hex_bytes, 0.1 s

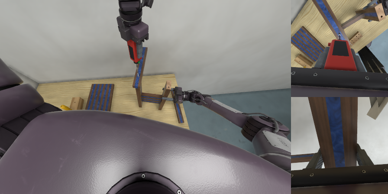R 131 612 317, -99 0 13, -13 0 -99, 64. L -44 299 359, 0 100 0, 71 0 -70, 42. Base. Camera 892, 0 90 43, 100 0 0

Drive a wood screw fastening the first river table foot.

8008008008008008008217FF802825800800800B63800800800
